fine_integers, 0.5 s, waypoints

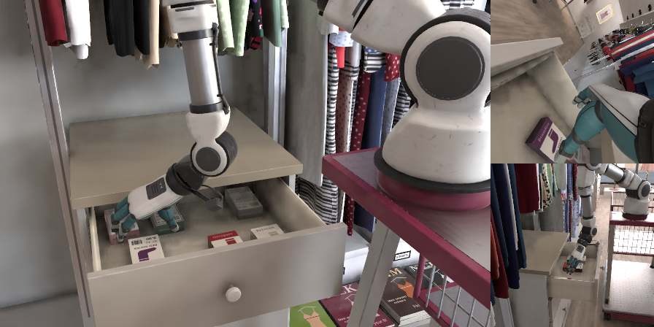R 648 -455 128, 5 -46 -89, 100 0 5, 96, tips 15 -10 124, 21 103 125, 4 103 125, -13 104 122. Camera 727 372 625, -30 -87 -40, -94 33 -1
64785,-45528,12818,19454,19244,-4161,9600,1479,-956,12366,2094,10271,12508,377,10276,12545,-1257,10387,12179

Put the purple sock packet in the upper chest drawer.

65003,-44463,23773,19456,19271,-4165,9600,1480,-1175,12355,2096,10523,12481,376,10539,12546,-1260,10656,12178
